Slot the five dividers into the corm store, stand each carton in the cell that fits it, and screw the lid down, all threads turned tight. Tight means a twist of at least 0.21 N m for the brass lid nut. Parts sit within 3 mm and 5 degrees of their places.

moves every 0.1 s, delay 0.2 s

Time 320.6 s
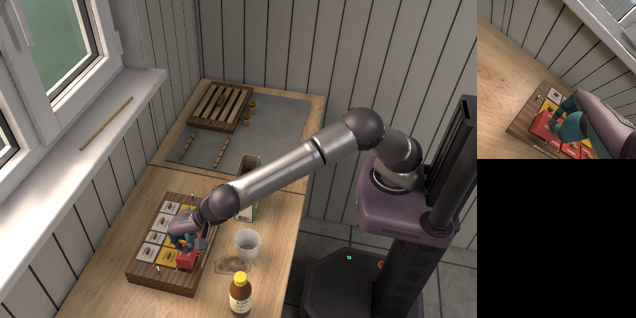C544 R463730406500600500404500526000t515539624i516555625m507545563r490543556l478541551e569649430

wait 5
R502501501500501501500
R502502501500501502500
R503504501501502502500
R502504501501503503500
R502505501501503503500
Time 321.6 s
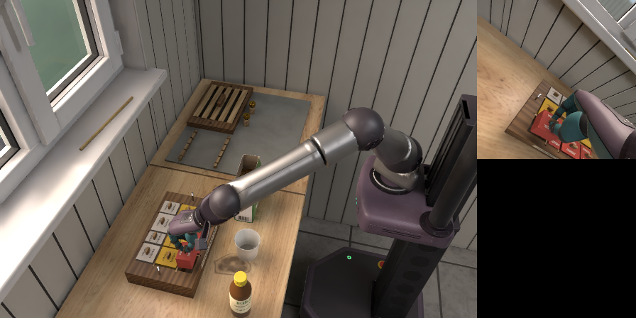C544 R463731406499600500404499527000t515539624i516555625m507545563r490543556l478541551e569649430

R502505501501503503500
R502507501501502502500
R502509501501502502500
R501511501
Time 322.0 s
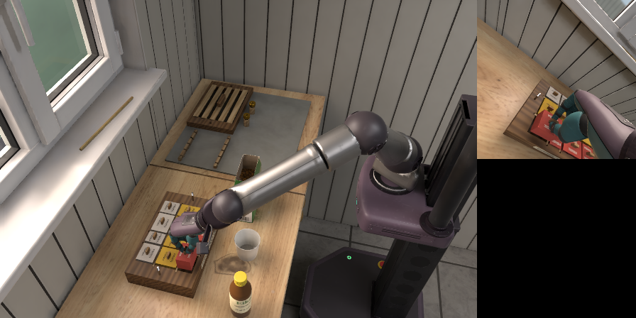C544 R463733406496600502405496530000t515539624i516555625m507545563r490543556l478541551e570650427

R501511501
R502508500
Rt503510497
hold
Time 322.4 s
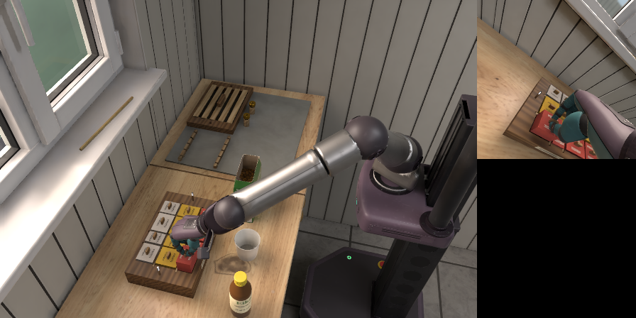C544 R463736406495600503405494532000t515539624i516555625m507545563r490543556l478541551e571651425

hold
hold
hold
hold
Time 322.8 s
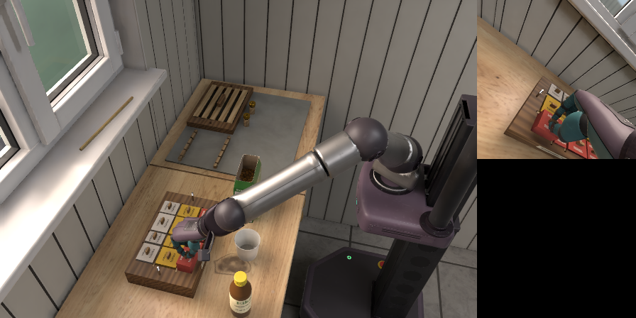C544 R463737406495600503405494532000t516539624i516555625m507545563r490543556l478541551e570652425

hold
R501505501
R500512501
R501517501
R501517500t501508497i501492497
R501511500t500503499i500497499
Rt500499500i500501500
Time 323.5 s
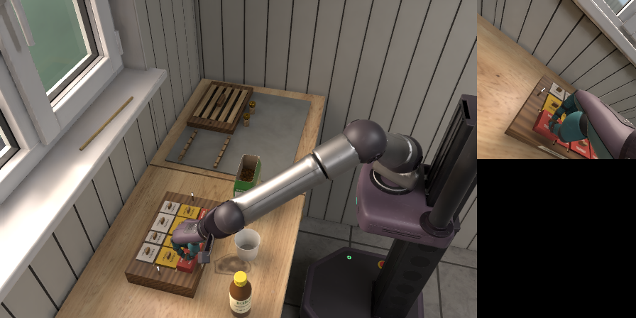C544 R463741406495600503405494532000t516539624i516555625m507545563r490543556l478541551e570653424

Rt500497500i500503500
Rt501495500i500505500
Rt500487500i499512500m500498503r500498504l500499504
Rt500490500i499510500m500499507r500499504l500499503
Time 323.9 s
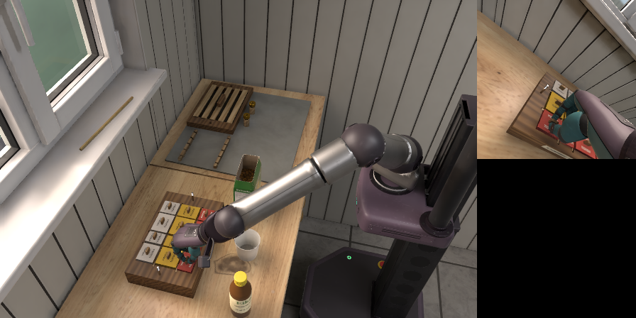C544 R463744406495600503405494532000t516537624i516557625m507545563r490543556l478541551e569655423

Rt499493500m500499505r500498507l501498506
Rm500500503r500500504l501499503
Rm500500502r500500504
Rr500500502l500500502
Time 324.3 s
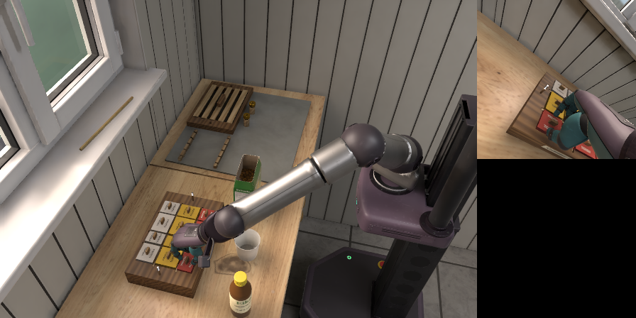C544 R463744406495600503405494532014t516526624i515568625m507543568r490541560l478540554e569655423

R502499501m500500502r500500502
R502498501m500500502r500500502
R502490502m500500502l501500502
R501479504m499500502r500499501
R502463513m499500502
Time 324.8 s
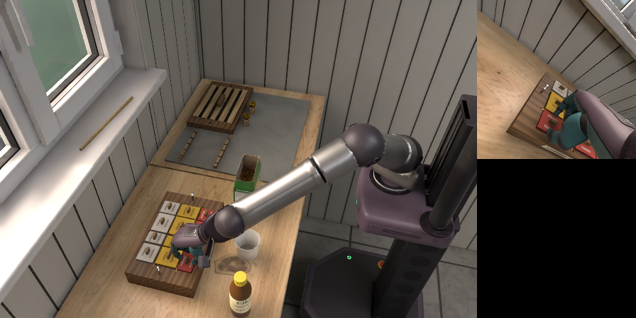C544 R463744406495600503405494532015t515526624i515568625m507543571r490541564l478539558e569655423

R503451525t500499500m500500502
R505447543m500501502
R507451558t500498500i500502500
R507465571t500498500
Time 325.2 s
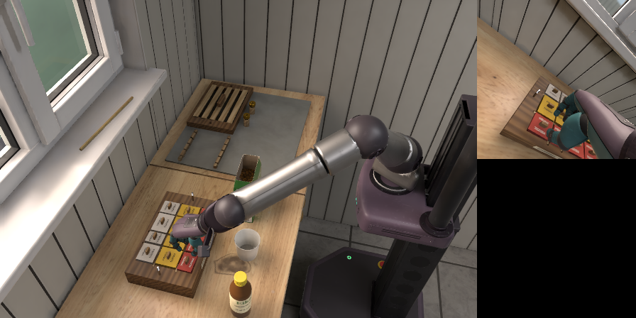C544 R463734409494600503405494532015t515526624i515568625m506543573r490540566l479539560e571649427

R508479579499499499500t500497500i500503500
R509491584
R510496586t500496500i500504500
R510498585
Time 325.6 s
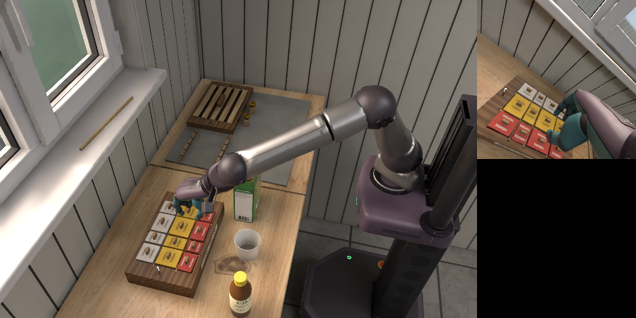C544 R465721427494600502405494532018t515524624i516570625m506544575r490540566l479539560e576638440

R510498584500500499500t500496500i500504500
R509499585i499502500
R509500586500499499500t500496500i499503500
R508501587
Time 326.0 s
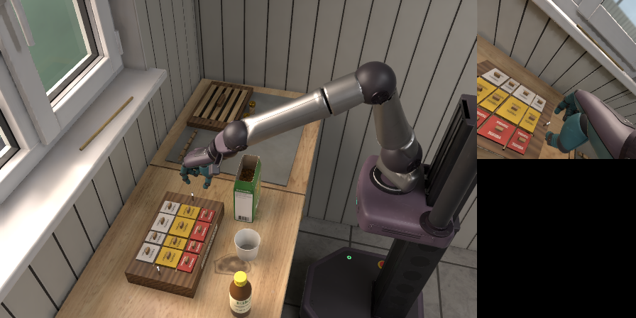C544 R468720459495600502405495531024t515520624i516574625m506544575r490540566l479539560e578632454

R508501587t500496500i500504500
R507501587499500499500
R507501586t500497500i500504500
R507501587i500502500
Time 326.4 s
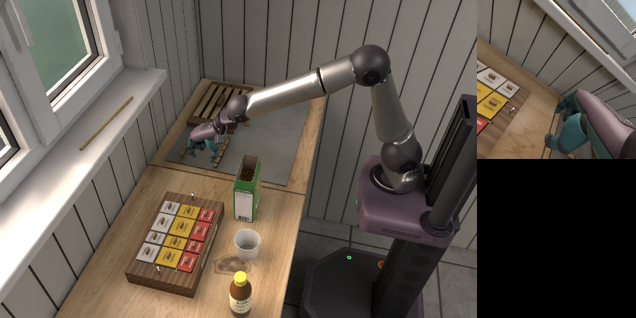C544 R471721487496600502405496530030t515516624i515578625m506544575r490540566l479539560e578630469

R507500588500499500500t500497500i500503500
R509500589500499500500t500497500
R509499589500499500500t500496500i500504500
R510499587
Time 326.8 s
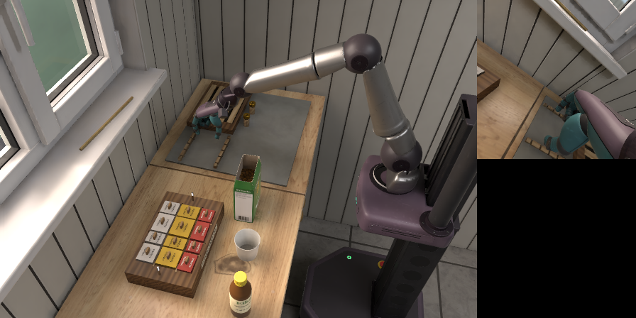C544 R473721516498600501405498530035t515513624i515581625m506544575r490540566l479539560e578632486

R508498585t500496500i500504500
R507497585500500499500i500502500
R507497586t500496500i500503500
R507498587500499499500
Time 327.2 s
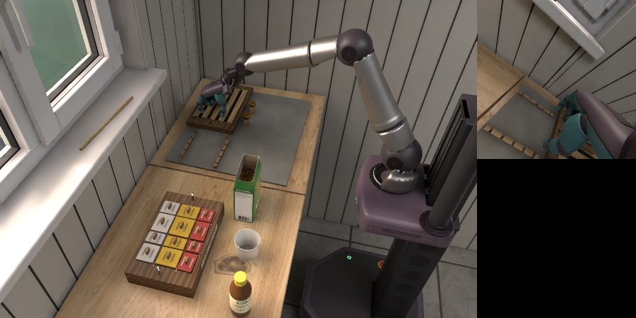C544 R476721546498600501404498529040t515509624i515585625m506544575r490540566l479539560e578637503

R507500586t500497500i500504500
R506502583
R505506579500500500500t500498500
R505521564500500500500
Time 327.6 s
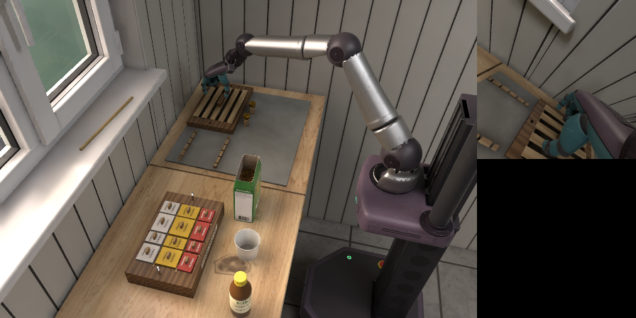C544 R478721575500600500404500528046t515505624i515588625m506544575r490540566l479539560e575649519

R504538547
R503544526
R502538512
R502523503
